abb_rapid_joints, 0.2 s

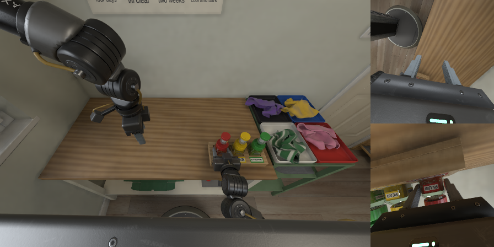R joints -3 21 -58 123 65 -40 -9, 444 -173 60, 90 1 -44, -1 100 0, 58. L joints 127 21 -119 134 -57 16 122, 389 159 284, 0 0 -100, 97 23 0, 54. Torso joints 790. Base. Camera 126 1 679, 62 1 -79, 2 -100 0
T_ROB_R: MoveAbsJ [-3.1,21.0,-57.8,122.7,65.2,-39.5,-9.3], vmax, fine, tool0;
T_ROB_R: g_MoveTo 57.7;
T_ROB_L: MoveAbsJ [127.1,20.7,-118.9,133.7,-56.6,15.6,122.0], vmax, fine, tool0;
T_ROB_L: g_MoveTo 53.8;
Set_torso [790.0];
Set_base [0.0,0.0,0.0];

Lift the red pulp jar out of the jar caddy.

T_ROB_R: MoveAbsJ [-3.1,20.9,-57.7,123.0,65.4,-39.7,-9.8], vmax, fine, tool0;
T_ROB_R: g_MoveTo 45.0;
Set_base [0.1,0.0,0.0];
